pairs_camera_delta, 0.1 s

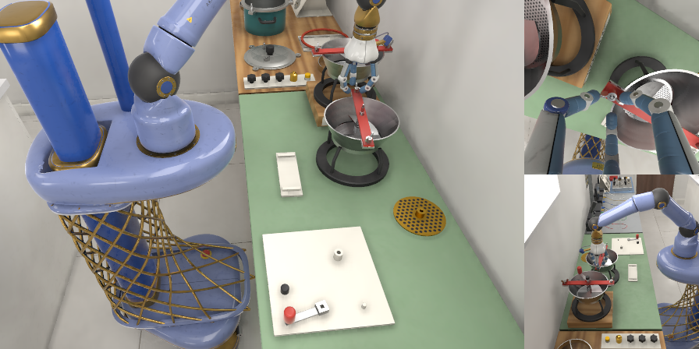R 267 -254 1057, 1 71 70, 1 70 -71, 34, tips 0 -28 147, 19 11 146, -21 12 147. Base. Camera 755, -1 -71 -70

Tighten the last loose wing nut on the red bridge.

position x=-4 y=-11 z=-23 rotation rx=+0.1 ry=-1.0 rz=-2.3 grip=+6 thumb thumb_x=+0 thumb_y=-6 thumb_z=+0 index index_x=-9 index_y=+6 index_z=-4 middle middle_x=-3 middle_y=+2 middle_z=+0 | base forward=+0 left=+0 turn_left=+0.0
